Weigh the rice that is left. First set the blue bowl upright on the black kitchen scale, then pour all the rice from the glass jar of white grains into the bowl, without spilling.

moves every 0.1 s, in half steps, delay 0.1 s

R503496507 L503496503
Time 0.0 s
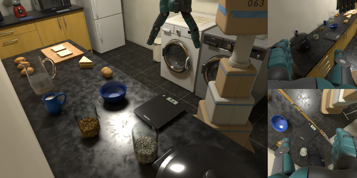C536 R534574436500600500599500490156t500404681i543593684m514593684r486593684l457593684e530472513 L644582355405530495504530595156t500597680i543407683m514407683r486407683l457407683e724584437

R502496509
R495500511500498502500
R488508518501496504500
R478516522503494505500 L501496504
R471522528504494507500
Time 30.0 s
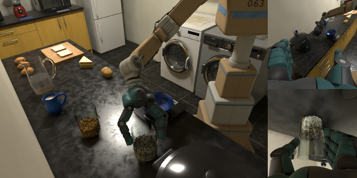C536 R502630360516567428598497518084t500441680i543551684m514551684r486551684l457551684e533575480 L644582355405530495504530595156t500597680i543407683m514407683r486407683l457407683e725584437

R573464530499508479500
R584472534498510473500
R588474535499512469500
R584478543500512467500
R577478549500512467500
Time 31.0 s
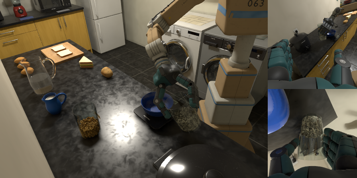C536 R537620386530555422585447495084t500440680i543550684m514551684r486550684l457550684e526581521 L644582355405530495504530595156t500597680i543407683m514407683r486407683l457407683e725584437

R519480593499512469500
R513482592499512469500
R509484582500512467500
R504490561502512467500
R501494537501512469500
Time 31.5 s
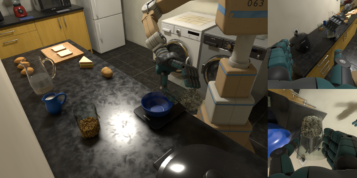C536 R540617408534546418565425485084t500440680i543550684m514550684r486550684l457550684e520566543 L644581355405530495504530595156t500597680i543407683m514407683r486407683l457407683e725584437

R500496516501512471500
R499498504502510474500
R498498500502508482500
R500496502501506488500
hold
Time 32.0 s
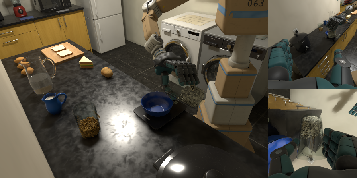C536 R540617409535541416547414478084t500440680i543550684m514550684r486550684l457550684e521567545 L644582355405530495504530595156t500597680i543407683m514407683r486407683l457407683e724584437

hold
hold
hold
hold
hold
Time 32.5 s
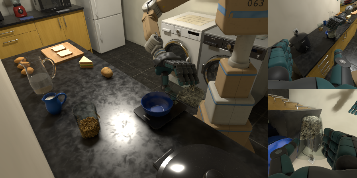C536 R540617409535541416547414478084t500440680i543550684m514550684r486550684l457550684e521567545 L644582355405530495504530595156t500597680i543407683m514407683r486407683l457407683e724584437

R501494502499500498500
hold
hold
hold
hold
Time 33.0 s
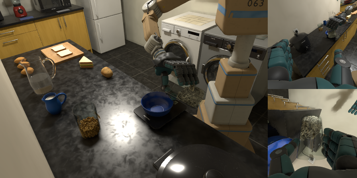C536 R539617409536540416546414479084t500440680i543550684m514550684r486550684l457550684e522568545 L644582355405530495504530595156t500597680i543407683m514407683r486407683l457407683e724584437

hold
R501492502501502496500
R500494502500504490500
R498494501502506482500
R496496499502508476500
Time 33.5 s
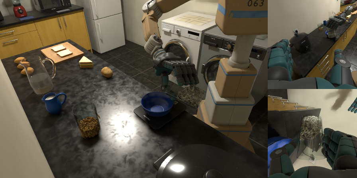C536 R539618409536539415540411476084t500440680i543550684m514550684r486550684l457550684e522568545 L644582355405530495504530595156t500597680i543407683m514407683r486407683l457407683e724584437

R494494499503510470500
R492496498504512466500
R490494500504512464500
R490494500504512464500
R490492500504512466500
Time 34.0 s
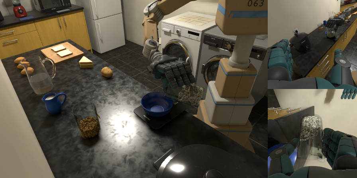C536 R536618408538531413509405470084t500440680i543550684m514550684r486550684l457550684e524572544 L644582355405530495504530595156t500597680i543407683m514407683r486407683l457407683e724584437

R492492500504510466500
R491494502503508468500
R491494502503506472500
R491494502502506476500
R493494503501506480500
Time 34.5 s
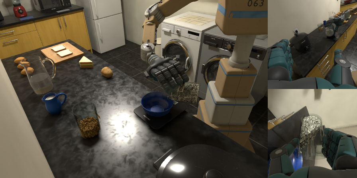C536 R533617407539524411481408467084t500440680i543550684m514550684r486550684l457550684e525575543 L644582355405530495504530595156t500597680i543407683m514407683r486407683l457407683e725584437

R495496503502506482500
R495494503502504482500
R495494503502502484500
R495494503501502486500
R497492503499502485500
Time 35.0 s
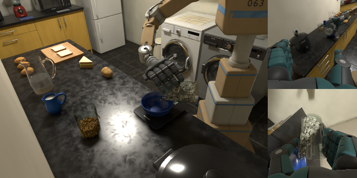C536 R531618407539521410466413465084t500440680i543550684m514550684r486550684l457550684e526576543 L644582355405530495504530595156t500597680i543407683m514407683r486407683l457407683e725584437

R497490503499502487500
R497490503501504488500
R498490501501502488500
R497490503501502488500
R497490503501502488500
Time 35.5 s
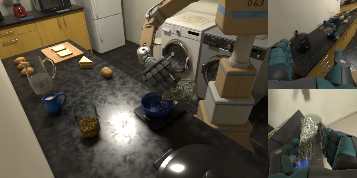C536 R530617407539517409456417465084t500440680i543550684m514550684r486550684l457550684e526577542 L644582355405530495504530595156t500597680i543407683m514407683r486407683l457407683e725584437

R497492503500502490500
R497492503500502490500
R497490503501502488500
R497490503501502488500
R497492503501502488500
